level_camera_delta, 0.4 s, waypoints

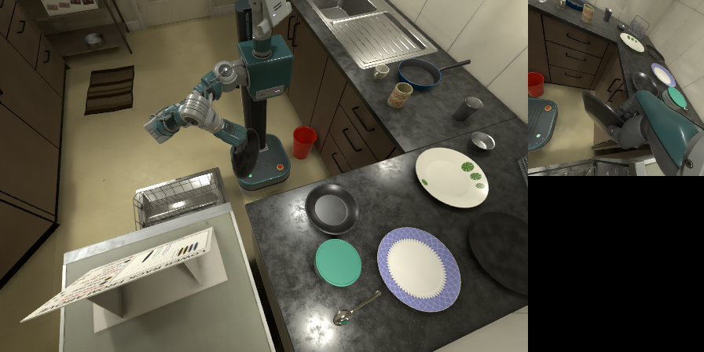R -90 721 532, -1 99 13, 99 2 -13, 0, tips 16 38 123, 21 51 125, 5 47 124, -13 47 122, -27 49 109. Base. Camera 1729, 1 88 48, 100 -1 0

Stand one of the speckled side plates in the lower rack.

R415620491498473516500t495532483i497475484m501487491r501497498l500500500 B500500500
